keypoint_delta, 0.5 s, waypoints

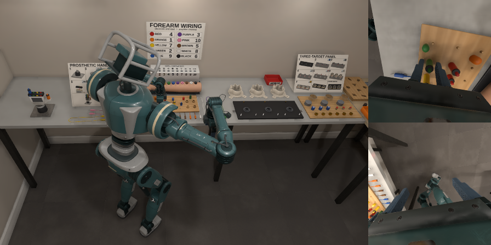R 212 1098 1043, 0 100 0, 15 0 -99, 110. L -89 1285 1437, 0 100 0, -4 0 100, 29. Base. Camera 2120, 4 71 71, 100 -6 0

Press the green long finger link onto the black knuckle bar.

R500500500 L500500500501501473499501527 B500500500
